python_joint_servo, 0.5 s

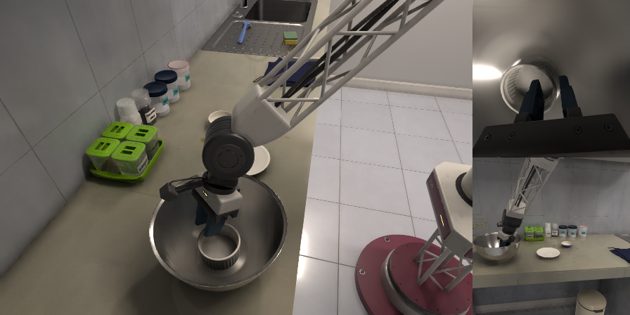R joints -29 16 25 91 19 31 144, 802 464 64, 19 29 -94, 77 -63 -4, 26. Camera 638 800 592, 21 -71 -68, -97 -26 -2
arm.servo_j([-0.502, 0.279, 0.440, 1.580, 0.325, 0.550, 2.516])
arm.gripper.move(0.026)

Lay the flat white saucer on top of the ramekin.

arm.servo_j([-0.491, 0.220, 0.382, 1.575, 0.278, 0.668, 2.564])
